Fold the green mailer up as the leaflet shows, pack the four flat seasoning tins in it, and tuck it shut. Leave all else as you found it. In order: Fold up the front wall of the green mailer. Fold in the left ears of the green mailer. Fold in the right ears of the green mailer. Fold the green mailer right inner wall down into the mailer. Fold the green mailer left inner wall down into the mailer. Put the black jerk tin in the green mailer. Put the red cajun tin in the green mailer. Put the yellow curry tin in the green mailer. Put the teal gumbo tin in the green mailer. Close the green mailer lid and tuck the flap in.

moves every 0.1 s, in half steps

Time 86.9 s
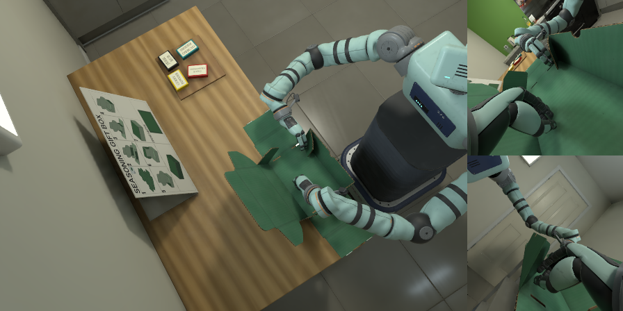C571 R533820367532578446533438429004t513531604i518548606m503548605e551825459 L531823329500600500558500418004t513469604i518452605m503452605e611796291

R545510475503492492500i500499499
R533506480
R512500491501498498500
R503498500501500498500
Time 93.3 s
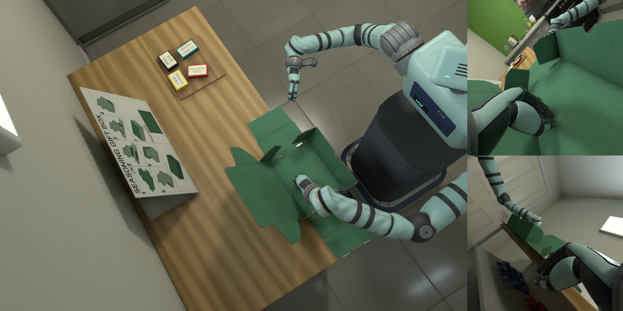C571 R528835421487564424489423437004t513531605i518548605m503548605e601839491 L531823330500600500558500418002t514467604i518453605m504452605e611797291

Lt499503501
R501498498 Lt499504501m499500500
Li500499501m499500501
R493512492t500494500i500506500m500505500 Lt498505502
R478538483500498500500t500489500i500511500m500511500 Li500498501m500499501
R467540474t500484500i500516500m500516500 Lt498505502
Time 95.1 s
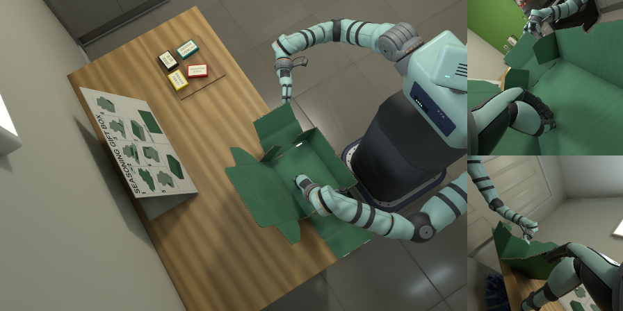C571 R520810403496568427497427432075t513496605i518582606m504585605e573826490 L532823330500600500558500418003t513468604i518453605m503452605e611797291

R509446446510480500500 Lt498510502
R511452440511478499500i500502499m500498500 Lm500497501
R512460436513476500500 Li501496502
R511466435512476501500i500503499 Lt498511502
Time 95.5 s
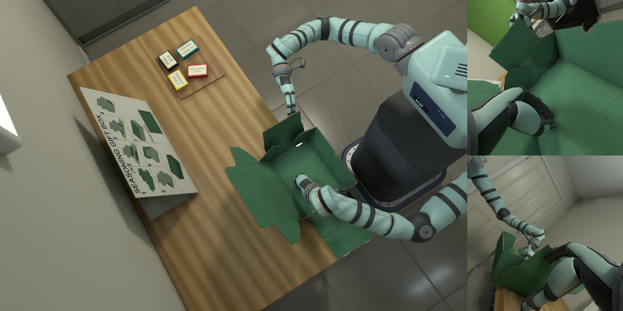C571 R523800391508574433508433426074t513496605i518581605m504584605e558815484 L532823330500600500558500418003t513468604i518453605m503452605e611797291

R512474433512476501500
R513482432516478505500i500503500 Lt498510502
R515488433522480507500 Li501495501m500499501
R515496436525480510500 Li501494501
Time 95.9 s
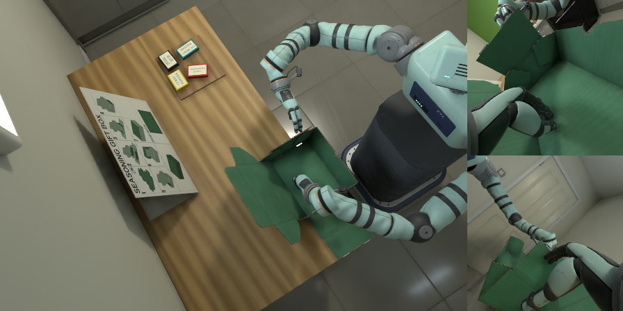C571 R526796377517583446524444421075t513496605i518584605m504583605e546806471 L531823330500600500558500418005t513469604i518453605m503451605e611797291

R514506437525480510500
R512518443527482511500
R509528453530484514500 Lm500500501
R506524469524490511500i500499500
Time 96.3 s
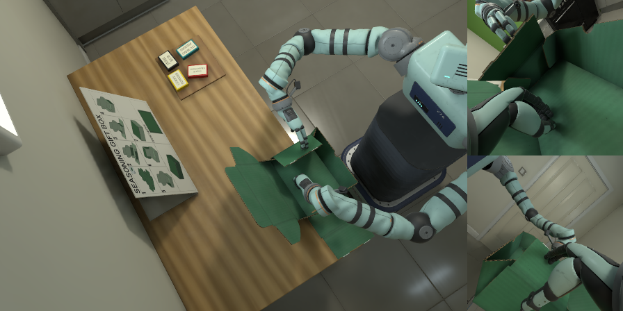C571 R528801365516593468540464416076t513496605i518585605m504583605e538799456 L531823330500600499558500418005t512469604i518452605m503451605e611796291

R504512485511496506500 Li500495502
Rm499500501
Ri500499500
R500500497 Li500495501
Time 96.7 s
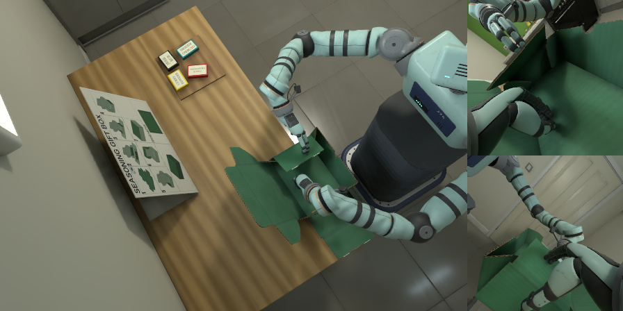C571 R528802364515595472543468415075t513496605i518583605m504584605e537798454 L532823330500600500557500418005t512470605i518453605m503452606e611797291

R497502500 Lt499509502m501500500
R493504505
R491508508502500501500 Li500495501
R491508511m499498501
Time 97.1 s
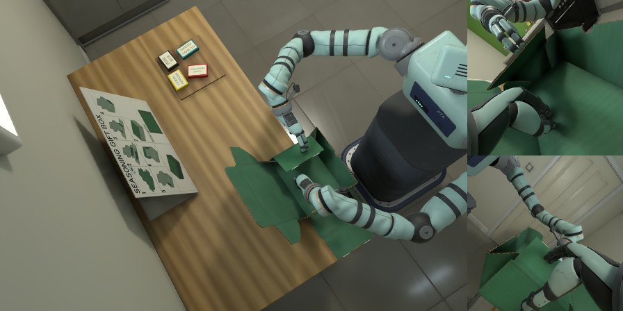C571 R527803365514595472543469415076t513496605i518583605m503585605e537798455 L532823330500600500557500418005t512469604i518452605m504452605e611796291

R493506509503500500500 Lt500510502
Rm500496501
R498502499502500501500m500495500 Lm499500500
hold
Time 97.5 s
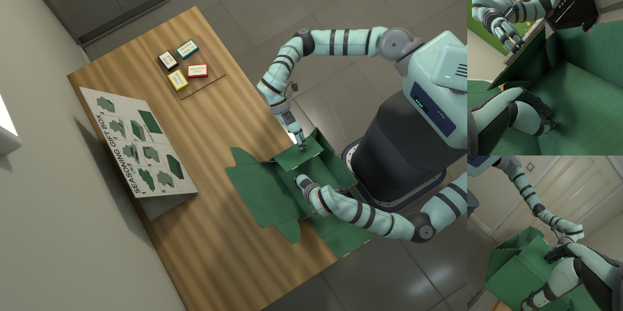C571 R526803367514595473543469415076t513496605i518583605m503585605e538798456 L532823330500600499557500418005t512469604i518451605m504452605e611796291

Rm500495500
R501498498498502499500 Li500497501
R502492501492504497500 Lt501511502
R500488503489504494500
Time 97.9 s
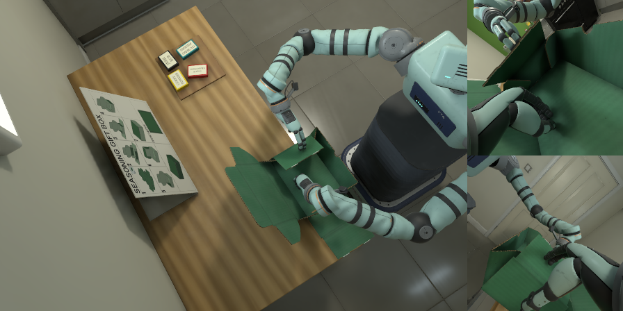C571 R526802367515594469541465416073t513496605i518583605m503581605e538798457 L532823330500600499557499418005t512469604i518452605m503452605e611796291

R500488503489504494500
R503488500491504495500m501502500 Li500497502
hold
Ri500501500 Lt502510502
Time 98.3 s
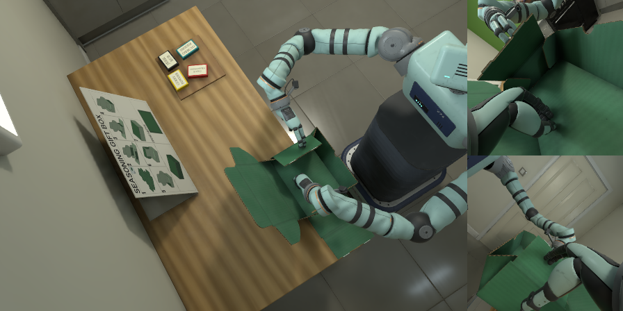C571 R526801368517592464538460417074t513496605i518582605m504582605e539800459 L532823330500600500557500418005t512471605i517453606m503452605e611796291

Rm500501500
Li501495501
Ri500502500 L505504491t502514501i501489501m500495500
L506476489t502521501i501481500m500489500
L517440491502498501500t501524499i500477498m500486500
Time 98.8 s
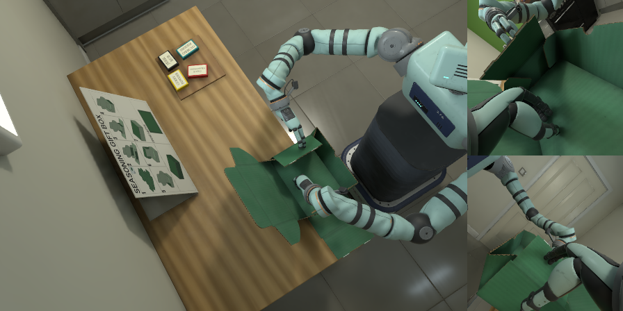C571 R526801367517592464538460417075t513496605i518584605m504583605e539800459 L532822329501600499558499418023t514482606i518444606m503448605e611795291

R504496501 L539414493505498504500t499507499i499489499m500489500
Ri500499500 L557408492506500505500t499497499i499499499
L567410489505500507500t499492499
L576428484501502508500i500504500
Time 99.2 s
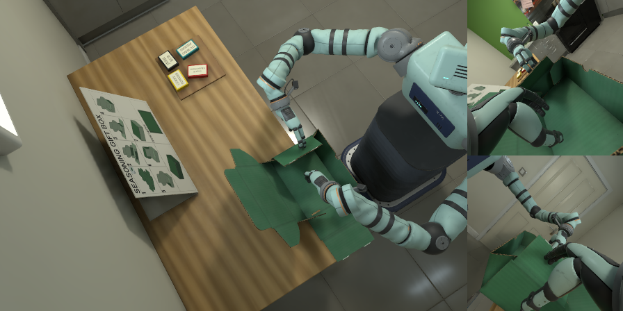C571 R526800367517592464538460417075t513496605i518584605m504583605e539800459 L542803327496600502558504419039t513487605i517435605m503437605e618788282

Ri500499500 L590456477499502512500
L591486472496502512500
Ri500498500 L581514475494504511500
L556538483494504508500
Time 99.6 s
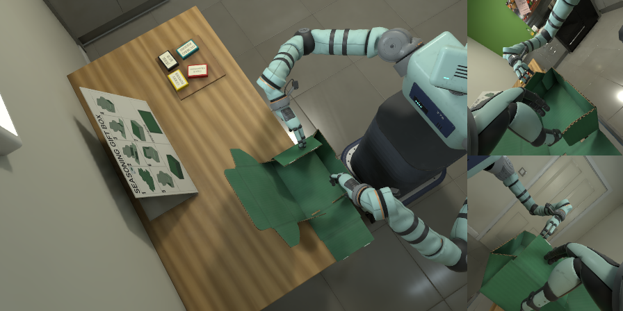C571 R526800367517592464538460417075t513496605i518584605m504583605e539800459 L560799322486599499556507418036t513485604i518437605m503437605e634789270

L528552494
L508544499
L502520501501500498500
hold
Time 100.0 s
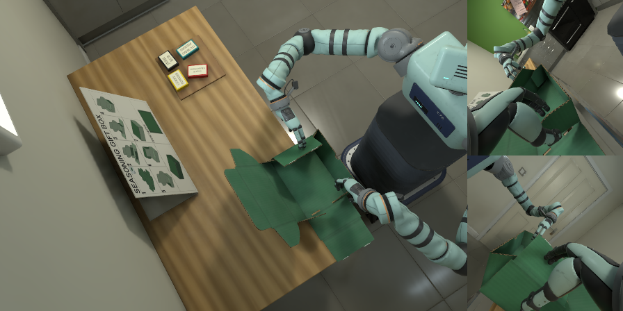C571 R526801367517592464538460417074t513496605i518583605m504583605e539800459 L563807321485599498556507417036t513485604i518437605m503437605e639795269

Ri500498500
hold
Ri500499500
hold
Rm500501500 L504496501
hold
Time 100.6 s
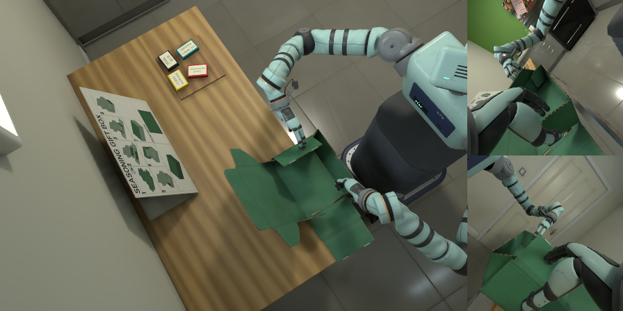C571 R526801367517592464538460417074t513496605i518582605m504583605e539800459 L563807321485599498556507417036t513485604i518437605m503437605e639795269

hold
hold
Ri500501501 L502498497t500496500i500504500m500505500
L503498492
R503496505496504499500i500501500 L503498490500502500500i500504500m500505500
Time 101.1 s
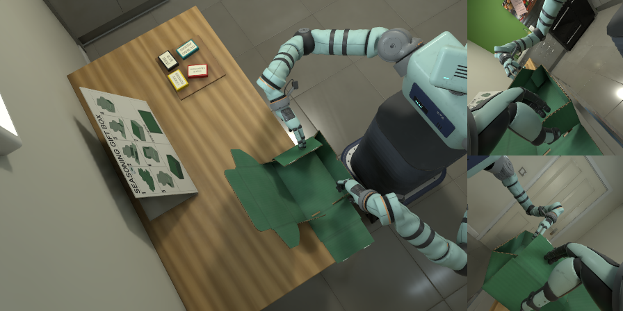C571 R526801367517591463538460417075t513496605i518584606m504583605e539800459 L564807320485599498556507417029t513482604i518440605m503441605e639795269

R504494511492508497500 L503498492t499496500i500504500m500505500
R502494514491508495500 L502498497i500504500m500505500
R502494514491508495500 L501498498t500496500i500504500m500505500
R501496508494506498500 L495500496502500497500t500496500i500504500m500505500
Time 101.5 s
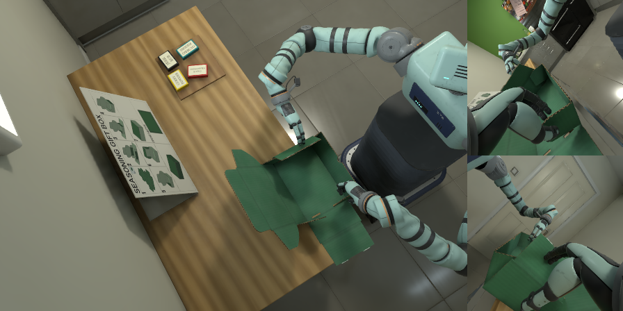C571 R526800370517588456531453417075t513496605i518583605m504583605e541803464 L563807319485599498555507417020t513478604i518445605m503446605e640795268

R503496502 L488504493505500491500t500496500i500504500m500505500
L485506490507500488500t500496500i500505500m500505500
L486506489507500488500t500496500i500505500m500505500
R503498500 L487508490506500489500t500496500i500505500m500505500
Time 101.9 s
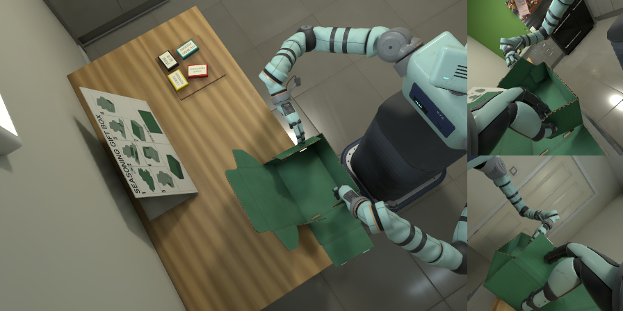C571 R526800370517588456531453418075t513496605i518583605m504583605e542803464 L560809317494600504555506417010t513474604i518450605m503452605e636794270

L488508493506500489500t500496500i500505500m500505500
Ri500499500 L488508493506500489500t500496500i500505500m500505500
L488510493507500491500t500495500i500505500
L494506495t500499500i500503500m500501500
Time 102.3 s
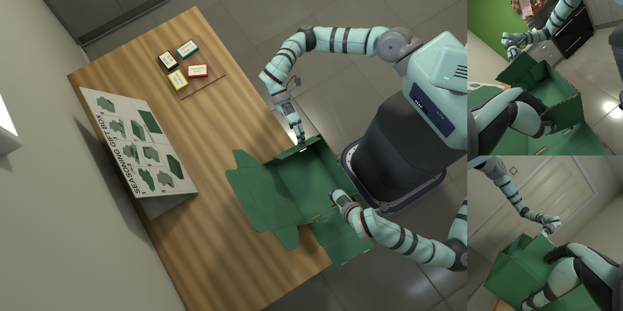C571 R526800370517588456531453418074t513496605i518582605m504583605e542803464 L557812315502600509556506417003t513471605i518456606m503456606e633794272

Lt501493498i500504498m500503498
Ri500501500 Lt502486495i499507496m501506497
Lt502482493i499509495m501507496
Lm501507496
Lt502483493i500509496m500509495
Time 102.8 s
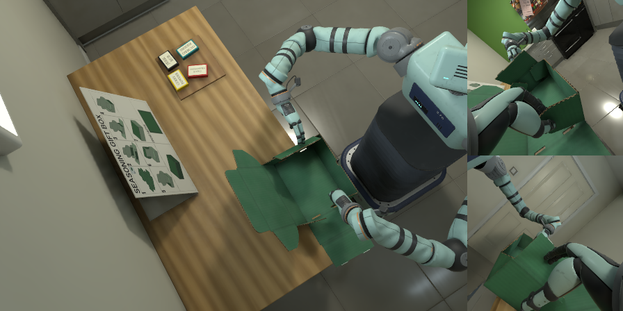C571 R526800370517588456531453418075t513496605i518583605m504583605e542803464 L557812315502600509556506417000t513469604i517459604m504457606e633794272

R503498502
hold
R503498502 Li498507497
hold
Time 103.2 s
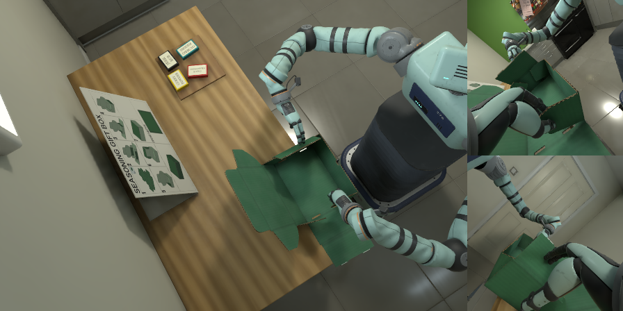C571 R526800370517588456531453418075t513496605i518583605m504583605e542803465 L557812315502600509556506417000t512469604i519459604m502457605e633794272

hold
L495502496502500494500
L491508493506500487500
L489512491507500485500
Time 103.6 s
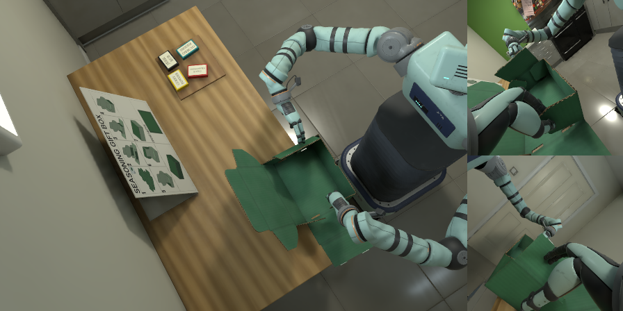C571 R527800370517588456531453418075t513496605i518583605m504583605e542803465 L556813314509599511556505417000t512469604i517459604m502457605e631794273

L489514491507500488500
L492516491507498488500
L493514492506498487500
L498508496503500492500
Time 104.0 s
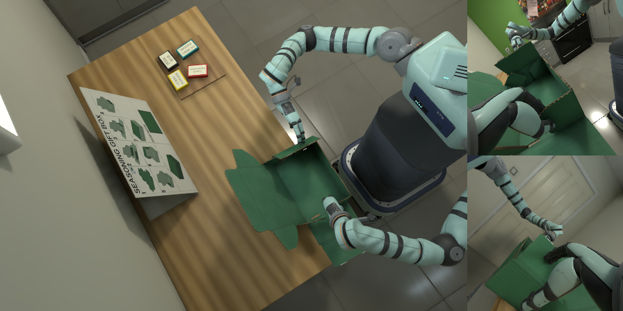C571 R526800370517588456531453418074t513496605i518582606m504583605e542803465 L554816313518597517557503418000t512469604i517459604m502457605e627794275

R504498498i500502499
R511498486503500502500 L503500500
R518498471508502503500
R518500464510500503500
